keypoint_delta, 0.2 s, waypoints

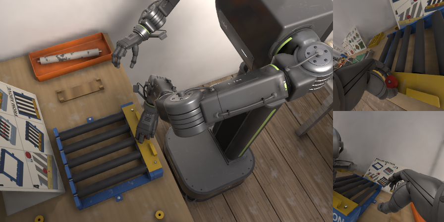R -87 924 688, -19 75 -64, -77 -51 -37, 50, tips 12 8 105, 20 70 106, 5 71 105, -9 33 56, -18 33 50. L -13 1029 468, 0 100 0, 35 0 94, 31, tips 13 -17 104, 20 -60 105, 5 -61 105, -8 -34 55, -18 -33 50. Base. Camera 1905, 6 88 48, 100 -7 0

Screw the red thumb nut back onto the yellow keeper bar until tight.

R500500500503502502496498498t500500500i500500500r500500500l500501500 L500500500505501476497501525t503466487i498516495m499516494r500500497l499500499 B500500500
